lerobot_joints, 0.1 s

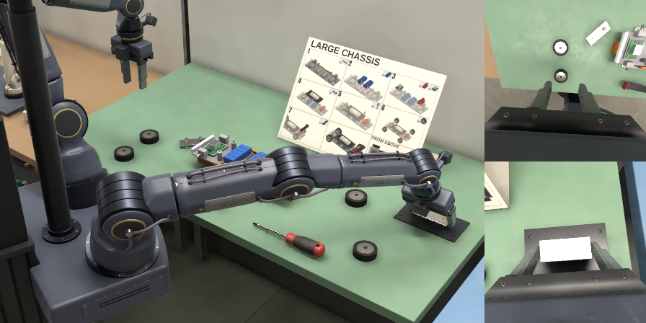R joints 17 77 6 17 -5 58 -43, 779 -348 23, 46 19 -87, 37 -93 0, 91. L joints 1 -8 -9 115 -22 71 19, 310 329 218, 0 0 -100, 37 -93 0, 48. Torso joints 530. Base. Camera -327 -1349 1101, 42 73 -54, 86 -51 -1
{"right_j1.pos": 17.3, "right_j2.pos": 77.2, "right_j3.pos": 6.0, "right_j4.pos": 17.0, "right_j5.pos": -5.4, "right_j6.pos": 57.6, "right_j7.pos": -42.6, "right_grip.pos": 83, "left_j1.pos": 0.9, "left_j2.pos": -7.8, "left_j3.pos": -9.0, "left_j4.pos": 115.1, "left_j5.pos": -22.2, "left_j6.pos": 70.5, "left_j7.pos": 18.7, "left_grip.pos": 44, "t1.pos": 530.2, "forward.pos": 0.0, "left.pos": 0.0, "turn_left.pos": 0.0}

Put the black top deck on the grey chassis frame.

{"right_j1.pos": 16.5, "right_j2.pos": 75.1, "right_j3.pos": 5.8, "right_j4.pos": 16.9, "right_j5.pos": -5.5, "right_j6.pos": 59.6, "right_j7.pos": -41.7, "right_grip.pos": 74, "left_j1.pos": 0.9, "left_j2.pos": -7.8, "left_j3.pos": -9.0, "left_j4.pos": 115.1, "left_j5.pos": -22.2, "left_j6.pos": 70.5, "left_j7.pos": 18.7, "left_grip.pos": 44, "t1.pos": 530.3, "forward.pos": -0.1, "left.pos": -0.1, "turn_left.pos": 0.0}
